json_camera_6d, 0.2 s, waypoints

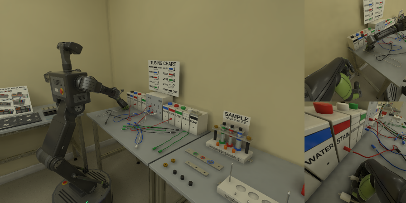R -280 84 1830, 21 74 64, 73 31 -61, 3, tips 17 33 107, 18 59 108, 6 43 74, -10 40 66, -22 39 60. L -706 -151 1863, 15 98 -14, -95 10 -30, 17, tips 17 -25 106, 17 -70 108, 6 -43 74, -10 -41 66, -21 -39 60. Base. Camera 1445, -1 -96 -28
{"right": {"position": [-0.280, 0.084, 1.830], "rotation": [0.650, -0.597, 0.470, 0.729, 0.315, -0.607], "gripper": 0.003, "thumb": [0.017, 0.033, 0.107], "index": [0.018, 0.059, 0.108], "middle": [0.006, 0.043, 0.074], "ring": [-0.010, 0.040, 0.066], "little": [-0.022, 0.039, 0.060]}, "left": {"position": [-0.706, -0.151, 1.863], "rotation": [0.281, -0.182, -0.942, -0.948, 0.103, -0.302], "gripper": 0.017, "thumb": [0.017, -0.025, 0.106], "index": [0.017, -0.070, 0.108], "middle": [0.006, -0.043, 0.074], "ring": [-0.010, -0.041, 0.066], "little": [-0.021, -0.039, 0.060]}, "base": [0.000, 0.000, 0.000]}

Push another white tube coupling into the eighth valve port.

{"right": {"position": [-0.280, 0.084, 1.830], "rotation": [0.650, -0.597, 0.470, 0.729, 0.316, -0.607], "gripper": 0.000, "thumb": [0.018, 0.036, 0.104], "index": [0.019, 0.056, 0.105], "middle": [0.006, 0.043, 0.072], "ring": [-0.010, 0.040, 0.064], "little": [-0.022, 0.039, 0.058]}, "left": {"position": [-0.706, -0.151, 1.863], "rotation": [0.281, -0.182, -0.942, -0.948, 0.103, -0.302], "gripper": 0.017, "thumb": [0.017, -0.024, 0.107], "index": [0.017, -0.069, 0.108], "middle": [0.006, -0.043, 0.074], "ring": [-0.010, -0.041, 0.066], "little": [-0.021, -0.039, 0.060]}, "base": [0.000, 0.000, 0.000]}
